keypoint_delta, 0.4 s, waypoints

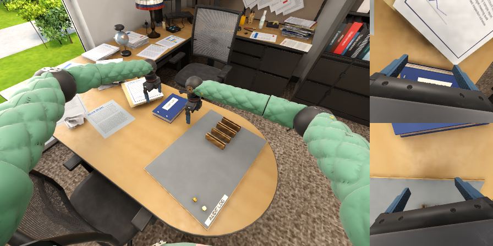R 46 697 676, 0 100 -1, 45 1 89, 110. L -204 704 864, 0 100 0, 55 0 84, 110. Base. Head 2 48. Camera 782, 0 75 66, 100 0 0

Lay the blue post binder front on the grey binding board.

R473513586488502511513498496 L520511490500499499500499499 B500500500 E500500
